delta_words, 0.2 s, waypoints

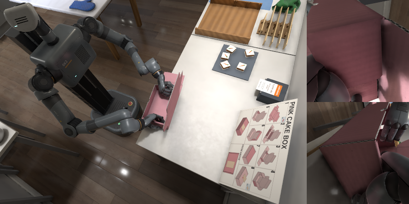R -127 946 308, 54 80 -26, 39 4 92, 4, tips 14 41 122, 25 60 123, 6 61 123, -14 61 121. L -25 930 517, 83 48 -28, 31 2 95, 0, tips 16 -32 108, 24 -47 106, 6 -47 66, -13 -42 57. Base. Camera 1768, -15 89 44, 99 17 0

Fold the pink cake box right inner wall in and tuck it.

R right 2 down 1 away 3 tipaway 2 tipleft 8 close 4t508532483i499485494m500493498r500495499 L right 1 down 10 near 2 cw 1 tipright 1t506478488i499514488m500501499r500501501 B500500500
